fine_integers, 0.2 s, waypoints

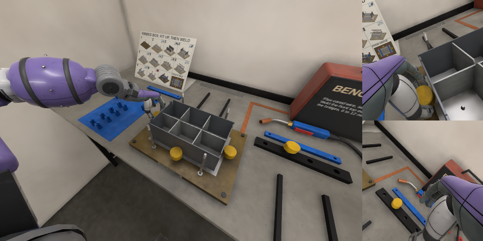R 491 -249 255, -1 0 -100, 96 29 -1, 63, tips 15 7 124, 23 86 126, 6 86 125, -10 40 66. L 450 323 76, 0 -26 -97, -100 0 0, 35, tips 15 -21 124, 24 -70 125, 6 -72 125, -10 -43 56. Base. Camera 172 42 433, 60 36 -71, 52 -85 0
49112,-24942,25500,-18675,-25233,88,6347,1467,740,12430,2350,8551,12563,603,8624,12546,-996,4009,6557,44991,32345,7644,20787,-20780,2715,3528,1515,-2070,12408,2376,-7036,12545,644,-7160,12495,-1010,-4281,5622,0,0,0

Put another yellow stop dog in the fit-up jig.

49098,-24966,25498,-18673,-25232,84,6325,1472,748,12432,2348,8568,12563,600,8640,12548,-1049,3984,6554,44906,32292,7344,20785,-20776,2724,2061,1750,-4561,11715,2219,-5699,12208,617,-5910,12079,-1008,-4285,5615,-9,7,0
